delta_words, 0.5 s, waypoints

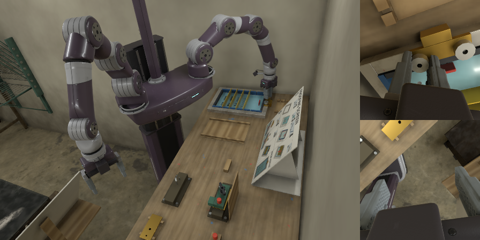R -334 607 540, 0 100 0, -82 0 -58, 94. L 410 852 1299, -1 100 0, -81 0 -59, 24. Base. Camera 904, -9 59 80, 99 15 0

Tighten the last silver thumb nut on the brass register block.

R right 0 tipaway 0 L near 1 tipnear 1 cw 45 close 6 B500500500
